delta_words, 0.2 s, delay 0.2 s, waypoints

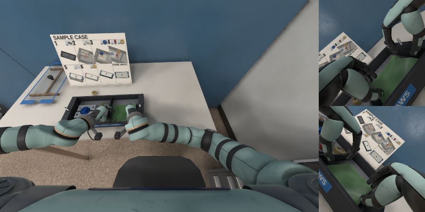R -145 476 262, -21 94 26, -28 -31 91, 25, tips 13 21 105, 17 58 105, 4 58 105. L -243 477 258, 17 94 29, -17 32 -93, 25, tips 13 -20 105, 18 -58 106, 4 -58 105. Base. Head 0 52. Camera 1396, 0 84 55, 100 0 0

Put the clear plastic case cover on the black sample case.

R up 26 near 2 tipaway 0 open 1t500499500i500500500m500501500 L right 1 up 23 near 1 tipaway 0 open 1t500500500i500499500m500500500 B500500500 E502500
